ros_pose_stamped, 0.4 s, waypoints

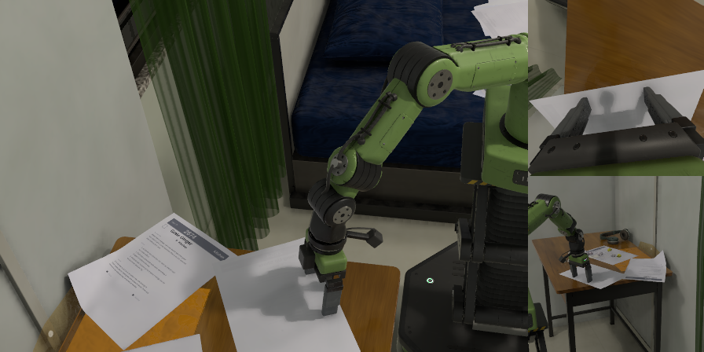R 385 -387 765, 7 -13 -99, 87 48 0, 94. Camera 1195 -177 1832, -70 -25 -67, -24 97 -11
pose: {position: {x: 0.3851, y: -0.3870, z: 0.7647}, orientation: {x: 0.506, y: 0.859, z: -0.038, w: 0.065}}
gripper: {position: 0.0940}

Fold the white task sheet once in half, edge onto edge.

pose: {position: {x: 0.3700, y: -0.3420, z: 0.7586}, orientation: {x: 0.506, y: 0.860, z: -0.036, w: 0.060}}
